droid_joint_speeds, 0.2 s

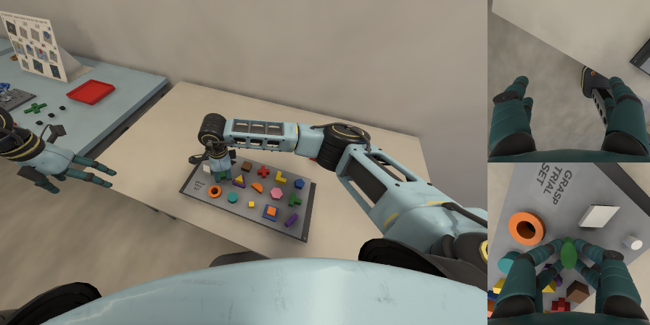R joints 69 11 -85 88 -111 91 -109, 425 32 38, 0 0 -100, 100 10 0, 13, tips 19 -15 130, 19 14 131, -19 14 130, -19 -14 131. L joints 87 91 -83 118 -88 94 -63, 377 399 164, 0 0 -100, 0 -100 0, 112, tips 19 66 131, 19 -66 131, -19 -66 131, -19 66 131. Torso joints 728. Base. Camera 123 -7 560, 55 -7 -83, -13 -99 0

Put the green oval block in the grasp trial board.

[0.01, 0.00, 0.01, 0.01, 0.01, 0.01, 0.01, 0.90, 0.000, -0.030, 0.010, 0.000, 0.050, 0.020, 0.000, 0.040, 0.015, 0.000, -0.040, 0.015, 0.00, 0.00, 0.00, 0.00, 0.00, 0.00, 0.00, 0.00, 0.000, 0.000, 0.000, 0.000, 0.000, 0.000, 0.000, 0.000, 0.000, 0.000, 0.000, 0.000, 0.000, 0.000, 0.000, 0.00]
